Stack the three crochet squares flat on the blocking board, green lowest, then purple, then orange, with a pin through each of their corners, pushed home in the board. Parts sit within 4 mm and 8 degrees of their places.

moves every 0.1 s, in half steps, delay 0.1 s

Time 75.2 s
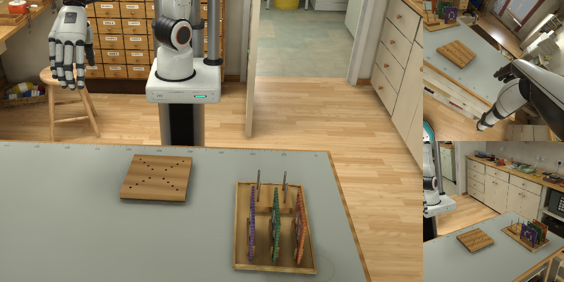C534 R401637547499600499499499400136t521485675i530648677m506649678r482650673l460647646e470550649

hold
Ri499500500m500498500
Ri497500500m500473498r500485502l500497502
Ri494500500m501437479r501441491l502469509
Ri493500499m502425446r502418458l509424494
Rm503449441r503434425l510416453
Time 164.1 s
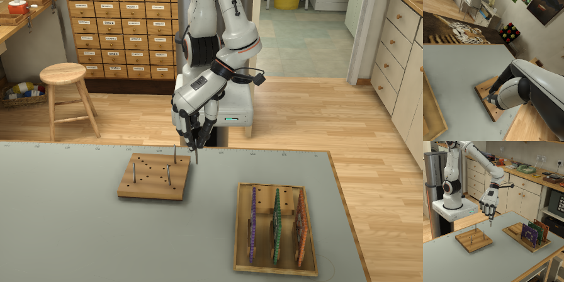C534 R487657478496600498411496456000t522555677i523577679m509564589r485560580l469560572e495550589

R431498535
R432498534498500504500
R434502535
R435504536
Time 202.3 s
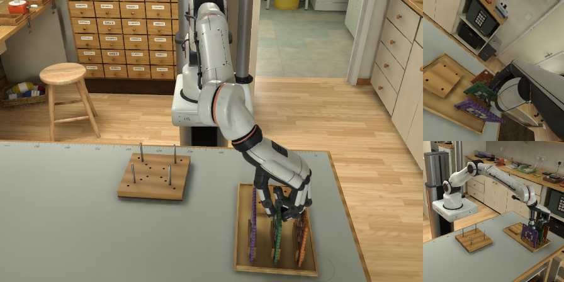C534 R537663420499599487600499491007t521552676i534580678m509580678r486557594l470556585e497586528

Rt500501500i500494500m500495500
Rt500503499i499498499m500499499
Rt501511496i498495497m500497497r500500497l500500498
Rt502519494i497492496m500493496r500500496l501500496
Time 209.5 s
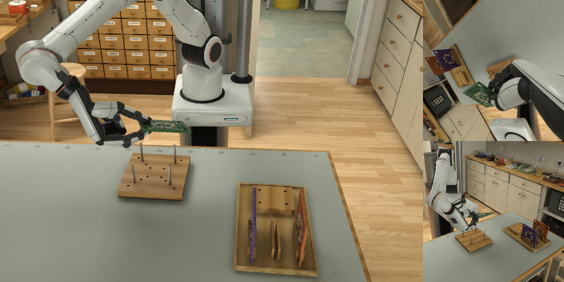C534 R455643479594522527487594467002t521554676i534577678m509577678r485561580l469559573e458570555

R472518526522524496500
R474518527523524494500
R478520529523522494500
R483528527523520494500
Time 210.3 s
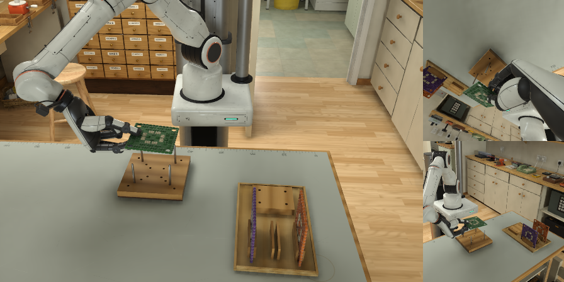C534 R447659487599510503490600502002t521554676i534577678m509577678r485561580l469559573e451573557

R501528498
hold
R502498501
hold
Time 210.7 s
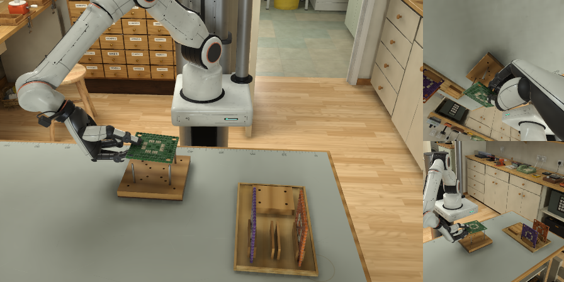C534 R447664487599510503490599501002t521554676i534577678m509577678r485561580l469559573e449575555

hold
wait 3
R504496502
hold
hold
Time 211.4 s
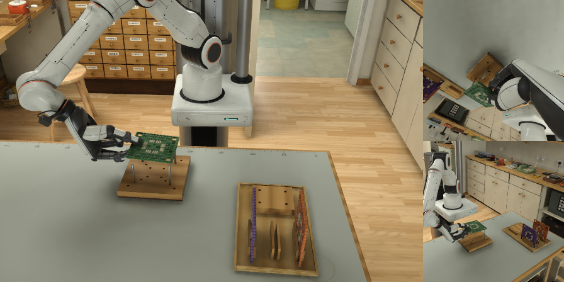C534 R447664487599511503489599501002t521554676i534577678m509577678r485561580l469559573e449575555

hold
R501506503500498500500
R501512503
R501512503500498500500
R501508503500498500500
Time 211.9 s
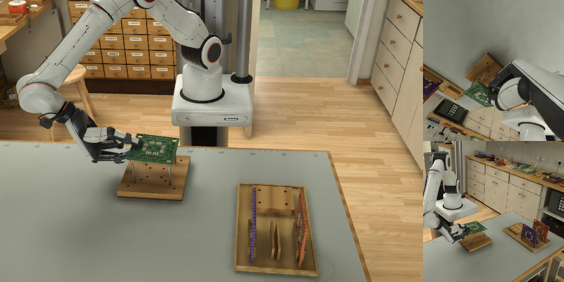C534 R447666487599511504489599501002t521554676i534577678m509577678r485561580l469559573e449575555

R501506503500498500500
R501504503
hold
hold
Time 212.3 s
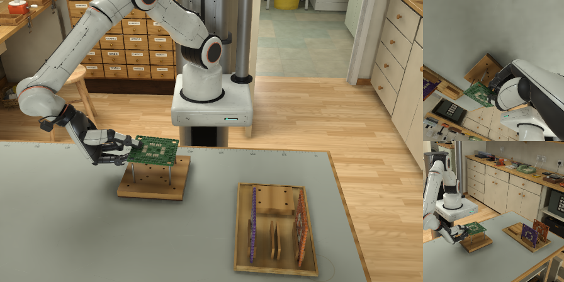C534 R447667487599511505489599501002t521554676i534577678m509577678r485561580l469559573e448577554

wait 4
R502500501
R502502501
R502502501
R502502501
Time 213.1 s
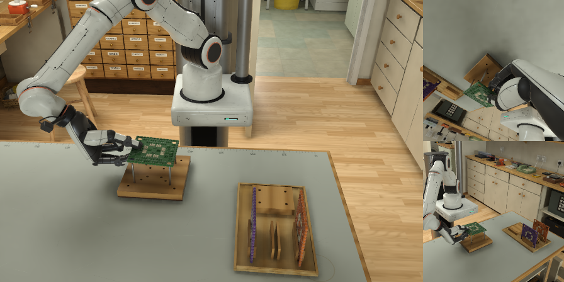C534 R447668487599511505489599501002t521554676i534577678m509577678r485561580l469559573e448577554

R501504503
R503506504
R504508502
R502508501
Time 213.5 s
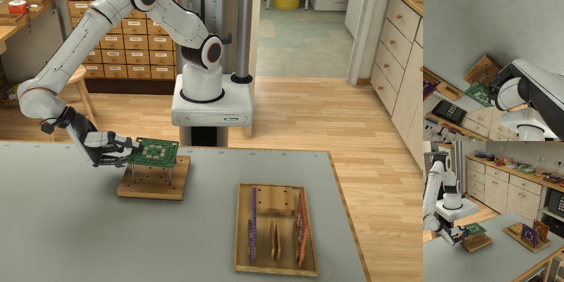C534 R447669487599511505489599501002t521554676i534577678m509577678r485561580l469559573e448577553

R501508503
R501508503
R501506503t503518494i497489496
R501504503
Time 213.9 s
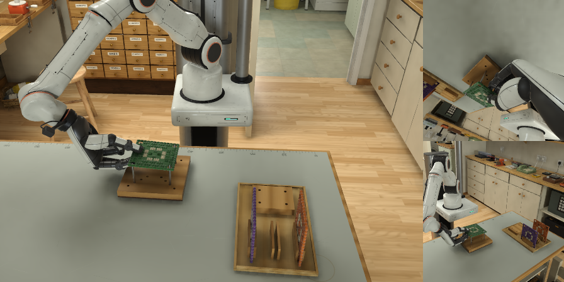C534 R447671487599511505489599501002t521554676i534577678m509577678r485561580l469559573e447578553

hold
hold
hold
R502502501500500504500
R502506501500502509500
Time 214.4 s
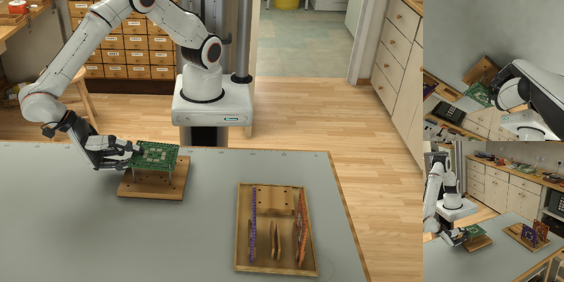C534 R447672487599511505489599501002t521554676i534577678m509577678r485561580l469559573e447578553

R502508501500502509500
R502508501501502510500
R502508501502502508500
R504506502501502507500
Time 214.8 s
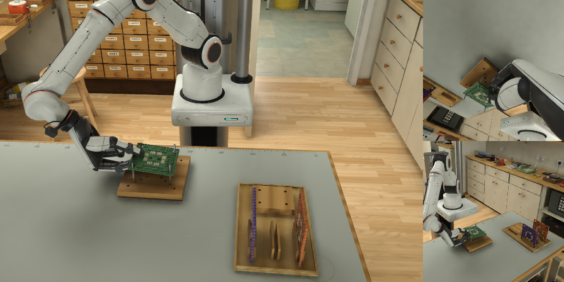C534 R447674487598517504483599501001t521554676i534577678m509577677r485561580l469559573e449576553

R504508502499500506500
R502508501500500504500
R502508501501500503500
Rm500495497
